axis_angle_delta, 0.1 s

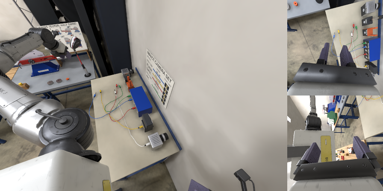R 307 -11 1275, -60 78 -19, 34 4 -94, 94. L -69 875 1270, 16 37 -91, 92 -40 0, 34. Base. Head 69 52. Camera 187 70 1665, 23 58 -78, 93 -36 0

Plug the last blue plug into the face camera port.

right position: 0.0 0.1 0.0; rotation: 0.16 0.38 0.91 0.1
left position: -0.1 0.0 0.0; rotation: 0.55 -0.81 -0.19 0.1
base: 0.0 0.0 -1.5
head: -0.1 0.0
